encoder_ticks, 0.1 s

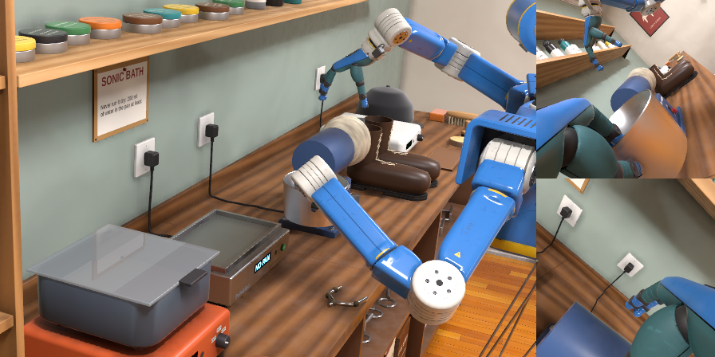R joints 92 53 -55 107 -108 97 -110, 561 -62 353, 0 0 -100, 100 0 0, 96, tips 15 -12 123, 21 106 124, 4 106 125. L joints 3 52 14 116 106 -71 -43, 470 261 185, 21 -43 -88, -40 78 -48, 0, tips 15 -39 124, 20 -51 125, 5 -53 125. Torso joints 630. Camera -226 1833 812, 44 -84 -32, -87 -48 7
3097,2650,1424,3268,820,3149,801,96,15,-12,123,21,106,124,4,106,125,2085,2644,2212,3371,3250,1243,1561,0,15,-39,124,20,-51,125,5,-53,125,630

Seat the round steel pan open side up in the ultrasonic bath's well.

3097,2650,1423,3268,820,3149,801,96,15,-12,123,21,106,124,4,106,125,2062,2653,2258,3335,3208,1284,1590,0,19,-65,112,19,-34,117,5,-44,120,630
